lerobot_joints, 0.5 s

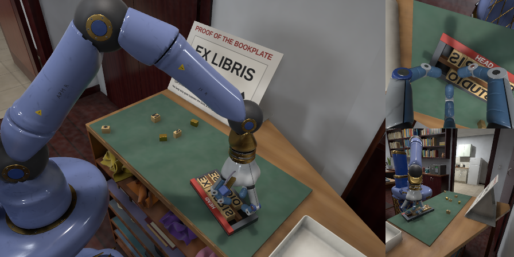R joints 20 33 -17 100 2 46 -115, 449 -294 43, -4 -14 -99, 18 97 -14, 34, tips 0 -25 132, 22 12 132, -22 12 132. Torso joints 453. Base. Camera 55 -555 642, 51 59 -62, 77 -64 4
{"j1.pos": 20.4, "j2.pos": 33.0, "j3.pos": -16.8, "j4.pos": 99.6, "j5.pos": 1.9, "j6.pos": 45.8, "j7.pos": -115.0, "grip.pos": 24, "thumb_x.pos": 0.0, "thumb_y.pos": -25.5, "thumb_z.pos": 132.3, "index_x.pos": 21.7, "index_y.pos": 11.8, "index_z.pos": 132.1, "middle_x.pos": -22.3, "middle_y.pos": 12.1, "middle_z.pos": 132.4, "t1.pos": 452.5, "forward.pos": 0.0, "left.pos": 0.0, "turn_left.pos": 0.0}

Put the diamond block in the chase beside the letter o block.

{"j1.pos": 13.9, "j2.pos": 25.2, "j3.pos": -17.6, "j4.pos": 108.1, "j5.pos": 0.5, "j6.pos": 46.1, "j7.pos": -106.0, "grip.pos": 28, "thumb_x.pos": 0.0, "thumb_y.pos": -28.1, "thumb_z.pos": 132.7, "index_x.pos": 24.0, "index_y.pos": 13.9, "index_z.pos": 132.4, "middle_x.pos": -25.0, "middle_y.pos": 14.7, "middle_z.pos": 132.5, "t1.pos": 452.6, "forward.pos": 0.1, "left.pos": 0.0, "turn_left.pos": 0.0}
